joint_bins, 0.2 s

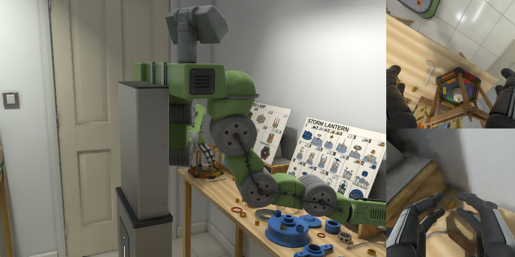R joints 20 26 41 17 74 -75 48, 740 -241 851, 59 55 -59, 54 -82 -21, 24, tips 18 -20 147, 18 20 146, -18 20 147, -18 -20 147. L joints 58 -1 80 34 61 -148 -58, 332 591 923, 0 0 -100, -49 87 0, 126, tips 18 96 131, 18 -96 133, -18 -97 133, -18 96 132. Torso joints 669. Base. Camera -345 -928 1431, 39 90 -20, 92 -39 2

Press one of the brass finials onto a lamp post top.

123 144 107 123 127 139 119 48 128 128 128 128 128 128 128 128 128 128 128 128 128 128 128 128 128 128 128 255 128 128 128 128 128 128 128 128 128 128 128 128 128 128 128 128
